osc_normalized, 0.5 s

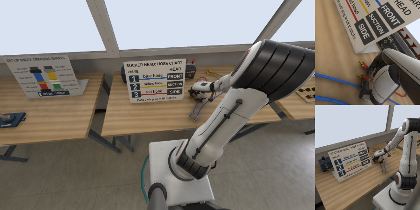R 508 -206 838, 6 -8 -100, 79 61 0, 11, tips 25 40 154, 25 84 156, 9 62 105, -14 57 94, -30 55 85. Base. Camera 11 149 1518, 56 -5 -83, -10 -100 0

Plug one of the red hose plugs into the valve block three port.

[0.001, -0.001, 0.106, 0.000, 0.000, 0.000, 0.89, 0.000, 0.000, 0.000, 0.009, -0.043, -0.003, 0.000, 0.000, 0.000, 0.000, 0.000, 0.000, 0.000, 0.000, 0.000, 0.000, 0.000, 0.000]
